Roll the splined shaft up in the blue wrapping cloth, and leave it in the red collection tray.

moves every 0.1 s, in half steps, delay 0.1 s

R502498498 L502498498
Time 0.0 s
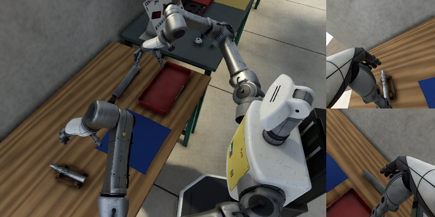C552 R495684460502600499402502519104t509490633i525612635m507613635r489613631e586668499 L436691360500600500598500481104t509510633i525388635m507387635r489387631e481673274

L499504496500510500500
L493510491500524500500
L490514486502532500500
L488514486502534500500
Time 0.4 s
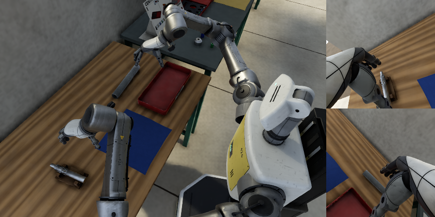C552 R495684461502600499402502519104t509490633i525612635m507613635r489613631e586668499 L434693359500600500594500466104t509510633i525388635m506387635r489387631e481675270

L488514488500534500500
L489512490502534500500
R502498498 L490514488502534500500
L488514488502534500500
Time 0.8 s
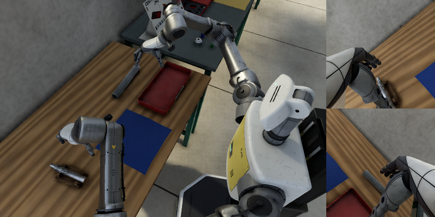C552 R495684461502600499402502519104t509490633i525612635m507613635r489613631e586668499 L432696357500600500582499443104t509510633i525388635m506387635r489387631e483678265

L487514490502534500500
L489514490500534500500
L492512489500534500500
L490512488502534500500
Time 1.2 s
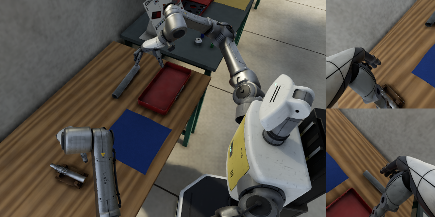C552 R495684460502600499402502519104t509490633i525612635m507613635r489613631e586668499 L429700356500600499564499423104t509510633i525388635m506387635r489387631e483680263

L490512488502534500500
L491512491500532500500
L493512493500534500500
L491510493502534500500
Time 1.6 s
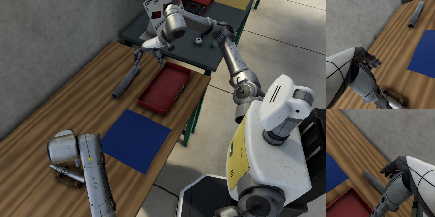C552 R495684460502600499402502519104t509490633i525612635m507613635r489613631e586668499 L426703354500600500541500409104t509510633i525388635m506387635r489387631e483681263

L491510491502534500500
L491512491500534500500
L493512491500534500500
L493512491500534500500
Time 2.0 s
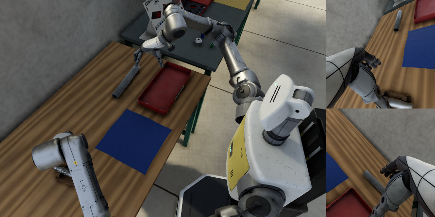C552 R495684460502600499402502519104t509490633i525612635m507613635r489613631e586668499 L424706353500600500513500401104t509510633i525388635m506387635r489387631e483682267

L493512493500534500500
L491512493500534500500
L491510491500530500500
L491510491500526500500
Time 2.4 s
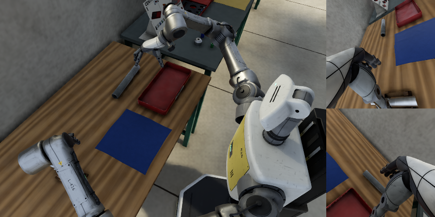C552 R495684460502600499402502519104t509490633i525612635m507613635r489613631e586668499 L421709351501600501488501401104t509510633i525388635m506387635r489387631e481681273

L485520490498526502500
L480534487498528502500
L480542485500530500500
L484542483500532500500
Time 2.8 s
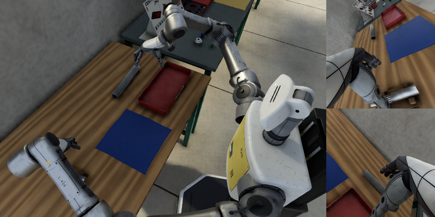C552 R495684460502600499402502519104t509490633i525612635m507613635r489613631e586668499 L417717349501600500466501406104t509510633i525388635m506387635r489387631e480681283

L492528487500524500500
hold
L505500495
L505498497498500502500
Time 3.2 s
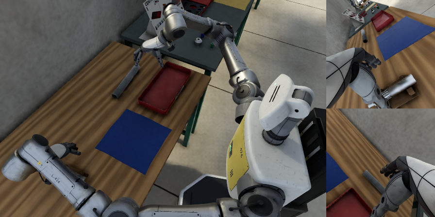C552 R495684460502600499402502519104t509490633i525612635m507613635r489613631e586668499 L416720348501600500459501409104t509510633i525388635m506387635r489387631e480680289

hold
L502498498
L503512496t501496501i500504501m500504500r500504500
L501532494500498502500t501493501i500507501m500507500r500507500
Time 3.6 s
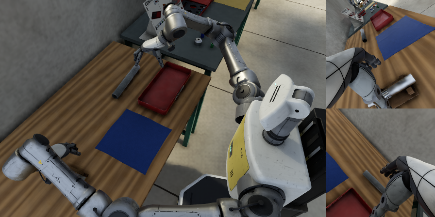C552 R495684461502600499402502519104t509490633i525612635m507613635r489613631e586668499 L416722348500600499459500409102t509508634i525390636m506389635r489389631e480680289

L499542492t502490500i500510500m500510500r500510500
L499540492500498502500t502490500i500510500m500511500r500511500
L501534494t502490500i500510500m500511500r500511500e499512508
L501532496t502490500i500510500m500511500r500511500e500506514
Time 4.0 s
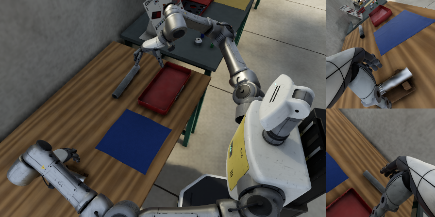C552 R495684460502600499402502519104t509490633i525612635m507613635r489613631e586668499 L415730347500600499460499408079t511497634i525402636m506401635r489401631e480685288

L500530498t502490500i500510500m500511500r500511500
L504528499t502490500i500510500m500511500r500511500
L507520497t502490500i500510500m500511500r500511500
Lt502490500i500510500m500511500r500511500
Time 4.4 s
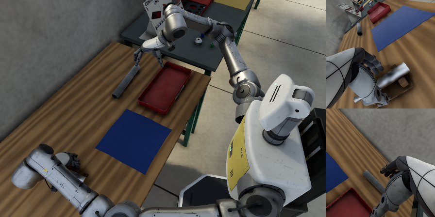C552 R495684460502600499402502519104t509490633i525612635m507613635r489613631e586668499 L415736347499600499460499408053t513484634i525414636m506415635r489415631e481687289

Lt501491500i500511499m500511500r500511500
Lt501491500i500511500m500511500r500511500
Lt501491500i500511500m500511500r500511500
Lt502491500i500511500m500511500r500511500
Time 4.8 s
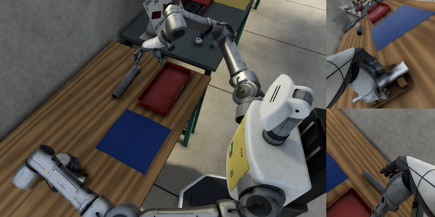C552 R495684460502600499402502519104t509490633i525612635m507613635r489613631e586668499 L415737347499600499460499408026t515472634i525430636m506430636r489430632e481687288

Lt502490500i500506500m500505500r500505500
Lt500500499i500502499m500501499r500501500
L503500496t501485495i499508497m500504497r500503499
Lt503472490i498516494m500508496r500506498
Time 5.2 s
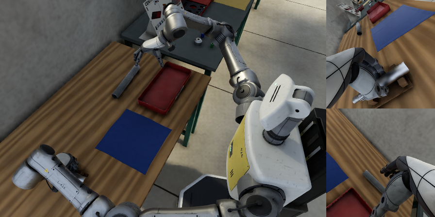C552 R495684460502600499402502519104t509490633i525612635m507613635r489613631e586668499 L415737347499600499460499408023t515471634i525432635m507432635r489432632e481687288

Lt504464486i497520492m500511495
Lt504466487r500507498
Lt504465486i497521492m499512495
Lt504465486m499512496
Lt504465486
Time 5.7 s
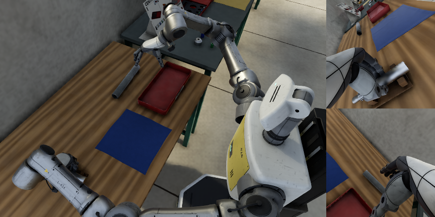C552 R495684460502600499402502519104t509490633i525612635m507613635r489613631e586668499 L415737347499600499460499408022t515470634i524433635m506432635r489433632e481687288

Lt504465486
Lt504465485
L505496495t504465485
L507496495t503465485
Lt503465486
Lt503465486
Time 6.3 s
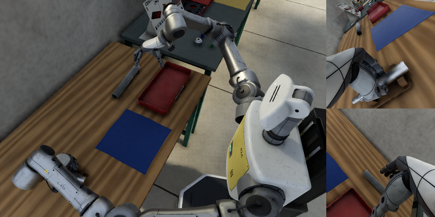C552 R495684460502600499402502519104t509490633i525612635m507613635r489613631e586668499 L415737347499600499460499408021t515470634i524432635m506432636r489433632e481688287

Lt503465486
L504492499t503465486
L504476499t503465486
L504456501t503465486
L512442504t503465486r500507497
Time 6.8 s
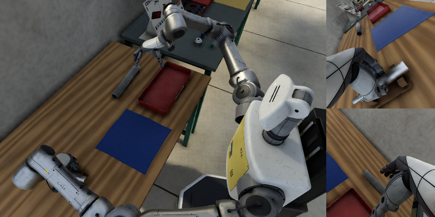C552 R495684460502600499402502519104t509490633i525612635m507613635r489613631e586668499 L415734347500600499460499408022t515470634i524432635m506432636r489433632e481686287

L523440510t503465486
L530450515t503465486
L533464519t503465486r500506498
L524480512t503465486i499520492
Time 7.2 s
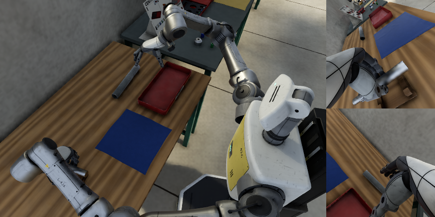C552 R495684460502600499402502519104t509490633i525612635m507613635r489613631e587668499 L420724350499600499460498408022t515470634i523432635m506433636r488433631e481685283

Lt502465486
Lt502465486
Lt502465486
Lt502465486i498520493
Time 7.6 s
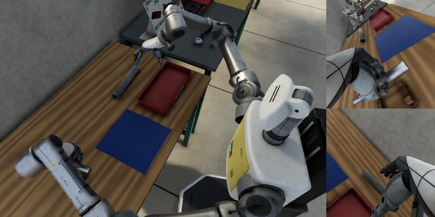C552 R495684460502600499402502519104t509490633i525612635m507613635r489613631e587668499 L422723351499600499460499408021t515470634i525432635m507432636r488433632e481685282

Lt502465486 B497495500
Lt502465486 B493487500
Lt502465486 B488478500
L507490505t502465486 B483469500
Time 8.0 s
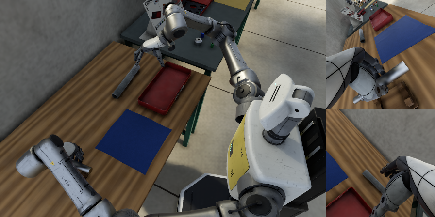C552 R497684463502600499402502519104t509490633i525612635m507613635r489613631e591668503 L424723353500600499460499408021t515470634i526433636m507432636r488433632e484685286

Lt502465486 B478460500
Lt502465486 B474454500
Lt502465486 B471449500
Lt502465486r501507497 B470446500
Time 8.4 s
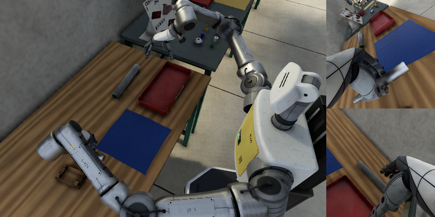C552 R511684480502600499402502519104t509490633i525612635m507613635r489613631e605668521 L438723370500600499460499408021t515470634i526433636m507432636r488433632e499685304

Lt502465486 B469443500
Lt502465486 B468442500
Lt502465486 B468443500
Lt502465486 B470446500
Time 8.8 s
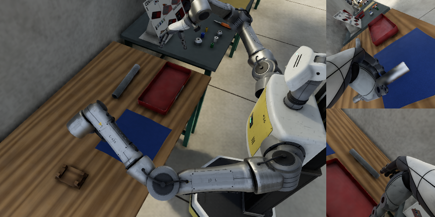C552 R529684502502600499402502519104t509490633i525612635m507613635r489613631e623668543 L456723392500600499460499408021t515470634i526433636m507432636r489432632e517685326

Lt502465486 B472450500
Lt502465486 B475455500
Lt502465486 B479462500
Lt503465486 B483470500
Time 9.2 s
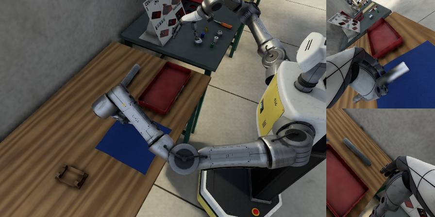C552 R545684521502600499402502519104t509490633i525612635m507613635r489613631e637668560 L472723411499600499460499408021t515470634i526433636m507432636r489432632e532685344

Lt503465486 B488478500
Lt503465486 B493487500
Lt503465486
Lt503465486
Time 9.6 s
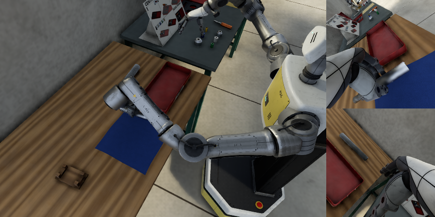C552 R551684528502600499402502519104t509490633i525612635m507613635r489613631e642668566 L478723418499600499460499408021t515470634i526433636m507432636r489432632e537685349

Lt503465486
Lt503465486
Lt503465486
Lt503465486
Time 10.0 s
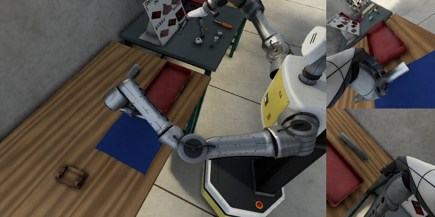C552 R551684527502600499402502519104t509490633i525612635m507613635r489613631e643668566 L478723418500600499460499408021t515470634i526433636m507432636r489432632e537685349

Lt503465486
Lt503465486
Lt503465486
Lt503465486
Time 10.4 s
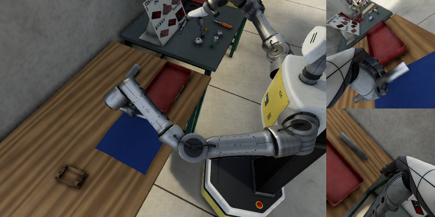C552 R551684527502600499402502519104t509490633i525612635m507613635r489613631e642668566 L478723418499600499460499408021t515470634i526433636m507432636r489432632e537685349

L505494497500494500500t503465486i496520492
L505496491500480500500t503465486
L506498487500468502500t503465486
L506498485502464502500t503465486
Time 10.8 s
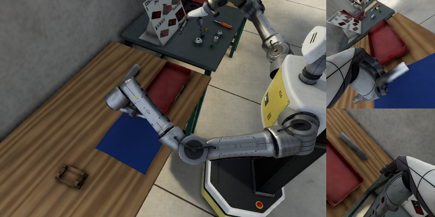C552 R551684527502600499402502519104t509490633i525612635m507613635r489613631e642668566 L478723417499600498473498404021t515470634i525433636m507432636r489433631e538688343

L508498487502464500500t503465486
L506498489502464500500t503465486r500506498
L506498489502466500500t503465486
L506498487502466500500t503465486
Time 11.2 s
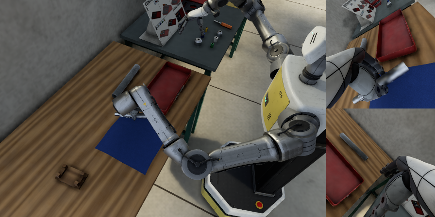C552 R551684527502600499402502519104t509490633i525612635m507613635r489613631e643668566 L479724414500600499500499400021t515470634i525433636m507432636r489433631e540692333

L506500487500464500500t503465486
L506498487500464502500t503465486
L506500489502464502500t503465486
L504498488502466500500t503465486m499512495e510504475
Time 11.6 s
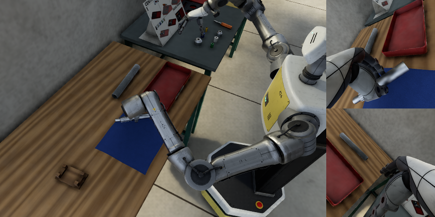C552 R551684527502600499402502519104t509490633i525612635m507613635r489613631e643668566 L479725412500600499524499403021t515470634i525433636m507432636r489433631e543695325

L506500489500466500500t503465486
L506498487500464502500t503465486
L506498487500464500500t503465486
L504498486500464500500t503465486
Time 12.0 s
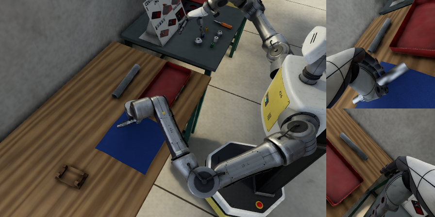C552 R551684527502600499402502519104t509490633i525612635m507613635r489613631e643668566 L480726409500600499553499415021t515470634i525433636m506433636r489433631e545696320

L504498486500466502500t503465486
L506500489500466500500t503465486
L506498489500464500500t503465486
L503498490500464502500t503465486
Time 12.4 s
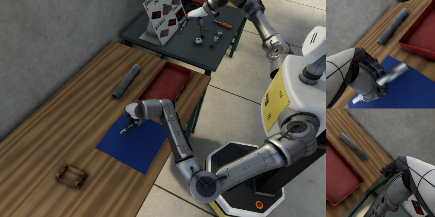C552 R551684527502600499402502519104t509490633i525612635m507613635r489613631e642668566 L481727407500600500571499430021t515470634i525433636m506433636r489433631e547699318

L503498490500464500500t503465486
L505500491500466500500t503465486
L506502485500472502500t503465486
L510506475500484500500t503465486
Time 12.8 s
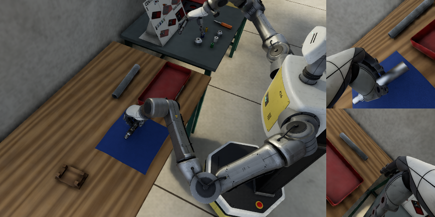C552 R551684527502600499402502519104t509490633i525612635m507613635r489613631e642668566 L481728405500600500587500451021t515470634i525433636m506433636r489433631e548702318

L514512464t503465486
L515520456t503465486
L512518459t503465486
L508508477t503465486
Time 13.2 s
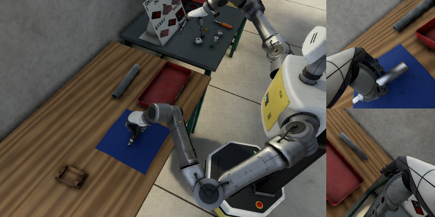C552 R551684527502600499402502519104t509490633i525612635m507613635r489613631e642668566 L484733398500600500590500456021t515470634i525433636m506433636r489433631e552705311

Lt503465486
L502494500498500500500t503465486
Lt503465486
Lt503465486
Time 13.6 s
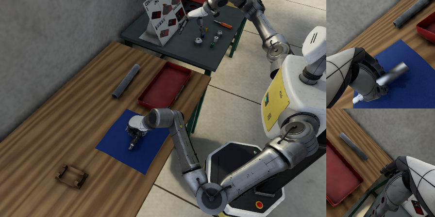C552 R551684527502600499402502519104t509490633i525612635m507613635r489613631e642668566 L484734396500600499589499455021t515470634i525433636m506433636r489433631e552705311

L502498498t503465486
L500512498t503465486
L500524498t503465486
L502526498502500500500t503465486
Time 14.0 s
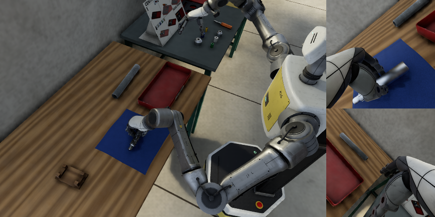C552 R551684527502600499402502519104t509490633i525612635m507613635r489613631e642668566 L484737396501600499589499455021t515470634i525433636m506433636r489433631e553707311

L504520499t503465486
L504508499t503465486
Lt503465486
L502494498t502465486
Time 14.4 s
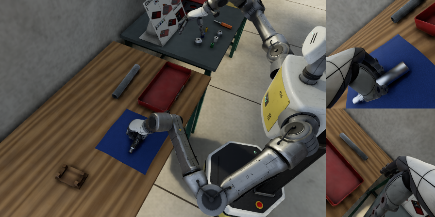C552 R551684527502600499402502519104t509490633i525612635m507613635r489613631e642668566 L484741396500600500589500455021t515470634i525433636m506433636r489433631e554709311

Lt502465486
L502498498t501478494i498512496m500507497r500504499
L502496498t500496499i500502499m500501499r500501500
L502492498t500501500i500499500m500499500r500499500
hold
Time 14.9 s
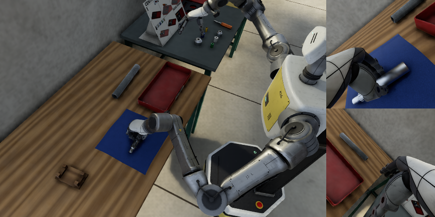C552 R551684527502600499402502519104t509490633i525612635m507613635r489613631e642668566 L484741396500600500589500455024t515472634i525432636m506432636r489433632e554709311

Lt500500499i500499500m500499500r500498500
Li500499500m500499500r500498500
L500490498t500503500i500496500m500496500r500495500
L501468496t499505500i500491499m500491499r500492500e492478499
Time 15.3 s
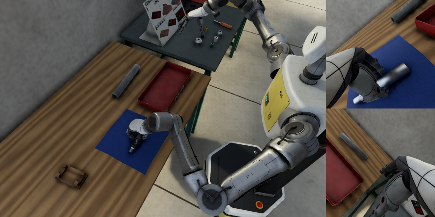C552 R551684527502600499402502519104t509490633i525612635m507613635r489613631e642668566 L484740396500600500589500455027t515473633i525430636m506430636r489431632e553708311

L508454489t499507500i500490499m500490499r500490500
L528462478500502500500t499504501i500493500
L545474468500504502500t500501500m500497500
L557486458500504502500
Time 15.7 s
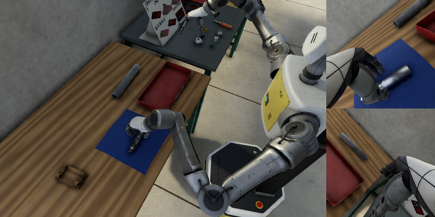C552 R551684527502600499402502519104t509490633i525612635m507613635r489613631e642668566 L487732393500600500589500454043t514479634i525420635m506420635r489420632e555704305

L557498456500504500500t500499500i500501500
L546512465500504498500
L534526477
L518538489
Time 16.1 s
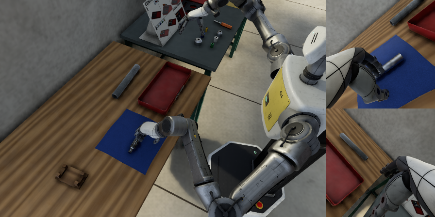C552 R551684527502600499402502519104t509490633i525612635m507613635r489613631e642668566 L498733385499600500588501452042t514478634i525420636m506420635r489420632e563704296

L505542493500500500500
L501538496
L501526496
L503514496
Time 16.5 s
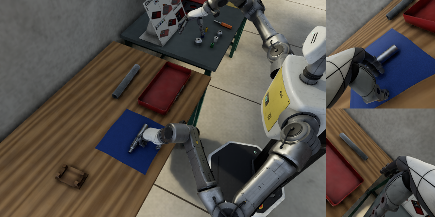C552 R551684527502600499402502519104t509490633i525612635m507613635r489613631e642668566 L499742384499600500588501452042t514478634i525420636m506420635r489420632e565709295

hold
hold
Li500502500r499502500
L498504500t501496500i500505500m500504500r499505500
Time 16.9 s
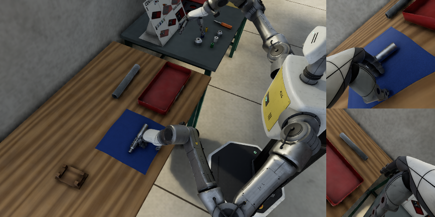C552 R551684527502600499402502519104t509490633i525612635m507613635r489613631e642668566 L499742384499600500588501452041t514478634i525421636m506420635r489420632e565709295

L496504501i500505500r500506500
L496504501i500506500m500505500r500506500
L495506503t501496500i500506500m500505500r500506500
L495506503t501496500i500506500r500506500
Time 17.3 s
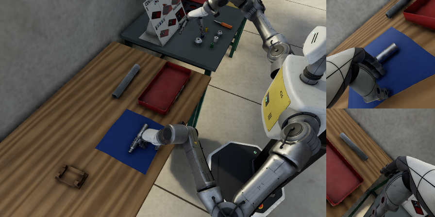C552 R551684527502600499402502519104t509490633i525612635m507613635r489613631e642668566 L498742385499600500588501452034t514476634i525427636m506425635r489428632e564709296

L496506501i500506500m500505500r500506500
L494506501t501495500i500506500m500505500r500506500
L494506501t501495500i500507499r500506500
L496506501t501494500i500507500m501505500r500506500
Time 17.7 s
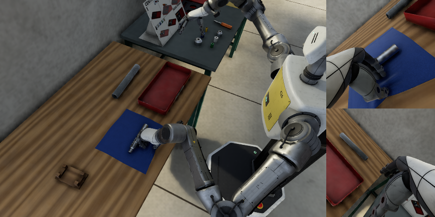C552 R551684527502600499402502519104t509490633i525612635m507613635r489613631e642668566 L497742385499600500588501452025t515473634i525434636m506431635r489435632e563709297

L496506501t501494500i500506500m501505500r500506500
L495504503t501493500i500505500m500505500r500506500
L495506503t501493500i500507500m500505500r500506500
L496506501t501493500i500506500m500505500r500506500
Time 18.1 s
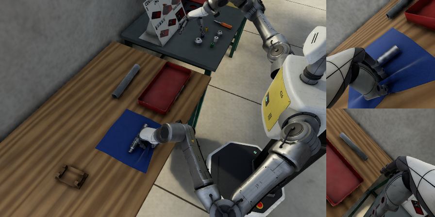C552 R551684527502600499402502519104t509490633i525612635m507613635r489613631e642668566 L495742386499600500588501452013t515468635i525441636m507437635r489443632e562709298

Lt501493500i500506499m500505500r500506499
L500504498t501493499i500506498m500505500
Lt501492500m500505500
L502506500t501493499m500505500r500501500
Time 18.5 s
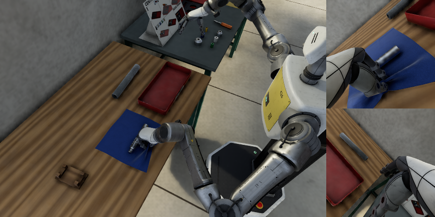C552 R551684527502600499402502519104t509490633i525612635m507613635r489613631e642668566 L495742386499600500588501452002t516463635i526446635m507443635r489448631e562709298

Lt500498499m500505500
Lt501493498i498502499m500501499
L502506498t502486496i497506498m499503498
Lt502479493i497509496m499504497
Lt503478492i497511495
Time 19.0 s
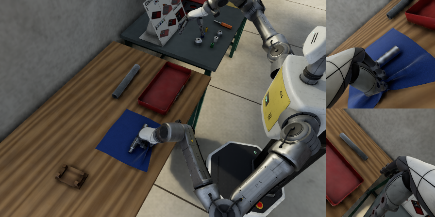C552 R551684527502600499402502519104t509490633i525612635m507613635r489613631e642668566 L495742386499600500588501452000t517459634i525446636m506446635r489449631e562709298

Lt502479493
L500494500t502480493m500505498
L495486503500500498500t502481493
L487476508t502481493
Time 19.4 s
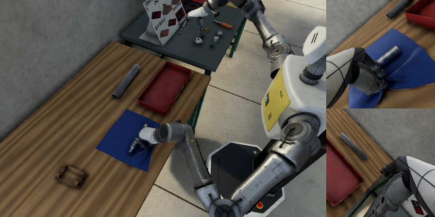C552 R551684527502600499402502519104t509490633i525612635m507613635r489613631e642668566 L495741386499600500588501452000t517458634i525445636m506445635r489449631e562708299

L480468511t502481493
L471466516500502500500t502481493
L463468519t502481493
L458474522500500500500t502481493
